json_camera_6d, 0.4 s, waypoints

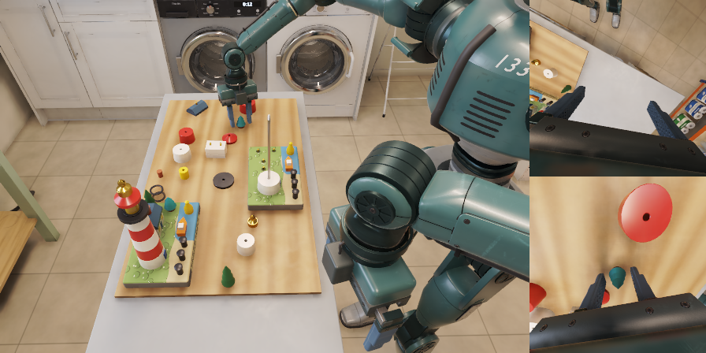R -75 -175 1159, 6 78 62, 94 -25 22, 44. L 112 152 472, 1 69 72, 27 69 -67, 110. Base. Camera 1595, -1 -69 -72
{"right": {"position": [-0.075, -0.175, 1.159], "rotation": [-0.331, -0.570, 0.752, 0.942, -0.251, 0.224], "gripper": 0.044}, "left": {"position": [0.112, 0.152, 0.472], "rotation": [0.963, -0.200, 0.180, 0.269, 0.691, -0.671], "gripper": 0.110}, "base": [0.000, 0.000, 0.000]}

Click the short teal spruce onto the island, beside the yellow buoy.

{"right": {"position": [-0.075, -0.172, 1.162], "rotation": [-0.331, -0.571, 0.751, 0.942, -0.251, 0.225], "gripper": 0.044}, "left": {"position": [0.112, 0.152, 0.472], "rotation": [0.963, -0.200, 0.180, 0.269, 0.691, -0.671], "gripper": 0.110}, "base": [0.000, 0.000, 0.000]}
